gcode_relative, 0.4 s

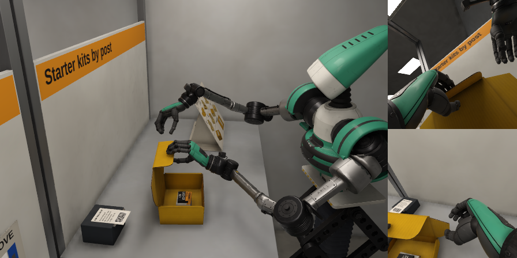R 616 -284 244, 18 56 -81, 95 -30 1, 30, tips 15 25 125, 21 69 126, 4 70 125, -13 70 122, -28 72 109. L 600 -104 221, 94 -20 -28, -28 6 -96, 29, tips 15 -24 124, 21 -69 126, 4 -69 126, -12 -68 122, -27 -72 109. Base. Camera 648 1073 809, -10 -92 -38, -99 11 0

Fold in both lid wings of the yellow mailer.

T1 G91 G1 X0.0 Y0.0 Z0.0 A0.0 B0.0 C0.0 S29.9
T2 G91 G1 X-21.1 Y7.3 Z6.7 A-0.1 B0.6 C-0.3 S27.9
T2 M100 (ring) -0.1 -0.9 0.0
